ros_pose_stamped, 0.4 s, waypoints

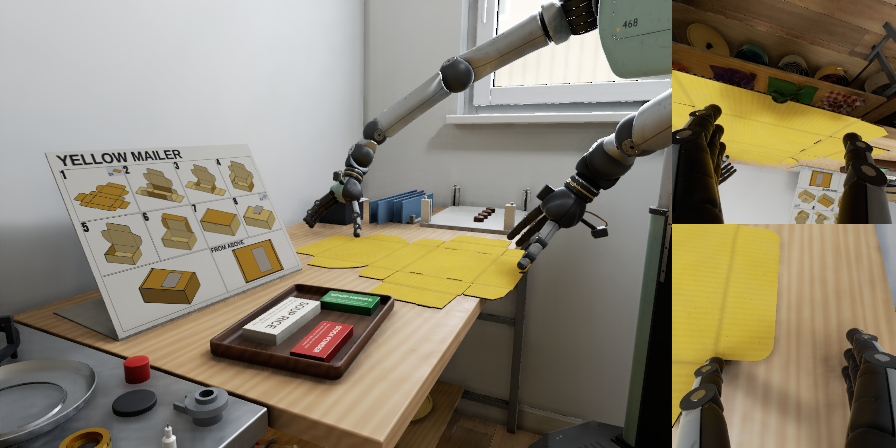R 658 -496 867, 49 30 -81, 69 -71 15, 126, tips 0 -76 145, 23 74 147, 0 74 147, -23 74 147. L 425 -6 893, 42 -40 -81, 63 77 -5, 126, tips 0 76 145, 23 -74 146, 0 -74 147, -23 -74 147. Base. Camera 1101 731 1138, -34 -92 -20, -94 35 -1
right_pose: {position: {x: 0.6578, y: -0.4957, z: 0.8672}, orientation: {x: -0.874, y: -0.379, z: -0.301, w: 0.043}}
right_gripper: {position: 0.1261}
right_thumb: {thumb_x: 0.0000, thumb_y: -0.0764, thumb_z: 0.1446}
right_index: {index_x: 0.0230, index_y: 0.0738, index_z: 0.1467}
right_middle: {middle_x: 0.0000, middle_y: 0.0738, middle_z: 0.1467}
right_ring: {ring_x: -0.0230, ring_y: 0.0738, ring_z: 0.1467}
left_pose: {position: {x: 0.4247, y: -0.0063, z: 0.8926}, orientation: {x: 0.312, y: 0.899, z: -0.127, w: 0.279}}
left_gripper: {position: 0.1261}
left_thumb: {thumb_x: 0.0000, thumb_y: 0.0758, thumb_z: 0.1450}
left_index: {index_x: 0.0230, index_y: -0.0739, index_z: 0.1464}
left_middle: {middle_x: 0.0000, middle_y: -0.0741, middle_z: 0.1468}
left_ring: {ring_x: -0.0230, ring_y: -0.0743, ring_z: 0.1466}
base: {forward: 0.0000, left: 0.0000, turn_left: 0.000}

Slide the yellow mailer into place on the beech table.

right_pose: {position: {x: 0.6810, y: -0.4754, z: 0.8659}, orientation: {x: -0.874, y: -0.379, z: -0.302, w: 0.041}}
right_thumb: {thumb_x: 0.0000, thumb_y: -0.0753, thumb_z: 0.1451}
right_index: {index_x: 0.0230, index_y: 0.0736, index_z: 0.1468}
right_middle: {middle_x: 0.0000, middle_y: 0.0736, middle_z: 0.1468}
right_ring: {ring_x: -0.0230, ring_y: 0.0736, ring_z: 0.1468}
left_pose: {position: {x: 0.4248, y: -0.0063, z: 0.8924}, orientation: {x: 0.312, y: 0.899, z: -0.127, w: 0.279}}
left_thumb: {thumb_x: 0.0000, thumb_y: 0.0760, thumb_z: 0.1449}
left_index: {index_x: 0.0230, index_y: -0.0738, index_z: 0.1464}
left_middle: {middle_x: 0.0000, middle_y: -0.0743, middle_z: 0.1469}
left_ring: {ring_x: -0.0230, ring_y: -0.0742, ring_z: 0.1470}
base: {forward: -0.0001, left: 0.0001, turn_left: 0.000}
